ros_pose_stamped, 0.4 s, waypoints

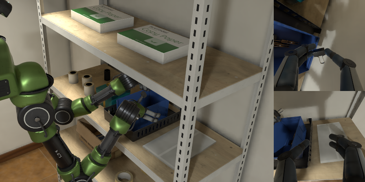R 591 -247 1130, 85 1 -53, 1 -100 -1, 52, tips 0 -35 146, 12 34 147, -12 34 147. L 772 -22 1129, 66 25 -70, 66 23 71, 25, tips 0 22 145, 12 -17 146, -12 -22 147. Camera -239 -1150 1933, 55 67 -49, 78 -62 3
right_pose: {position: {x: 0.5908, y: -0.2473, z: 1.1299}, orientation: {x: -0.875, y: -0.001, z: -0.484, w: 0.004}}
right_gripper: {position: 0.0523}
right_thumb: {thumb_x: 0.0000, thumb_y: -0.0353, thumb_z: 0.1457}
right_index: {index_x: 0.0115, index_y: 0.0340, index_z: 0.1469}
right_middle: {middle_x: -0.0115, middle_y: 0.0340, middle_z: 0.1469}
left_pose: {position: {x: 0.7721, y: -0.0224, z: 1.1293}, orientation: {x: 0.531, y: 0.755, z: 0.320, w: 0.215}}
left_gripper: {position: 0.0246}
left_thumb: {thumb_x: 0.0000, thumb_y: 0.0222, thumb_z: 0.1451}
left_index: {index_x: 0.0115, index_y: -0.0175, index_z: 0.1457}
left_middle: {middle_x: -0.0115, middle_y: -0.0217, middle_z: 0.1471}

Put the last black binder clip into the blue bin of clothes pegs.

right_pose: {position: {x: 0.5909, y: -0.2468, z: 1.1300}, orientation: {x: -0.875, y: -0.002, z: -0.485, w: 0.003}}
right_thumb: {thumb_x: 0.0000, thumb_y: -0.0356, thumb_z: 0.1457}
right_index: {index_x: 0.0115, index_y: 0.0340, index_z: 0.1472}
right_middle: {middle_x: -0.0115, middle_y: 0.0340, middle_z: 0.1472}
left_pose: {position: {x: 0.7114, y: -0.0604, z: 1.0493}, orientation: {x: 0.584, y: 0.757, z: 0.229, w: 0.182}}
left_gripper: {position: 0.0093}
left_thumb: {thumb_x: 0.0000, thumb_y: 0.0185, thumb_z: 0.1441}
left_index: {index_x: 0.0115, index_y: -0.0165, index_z: 0.1457}
left_middle: {middle_x: -0.0115, middle_y: -0.0145, middle_z: 0.1453}
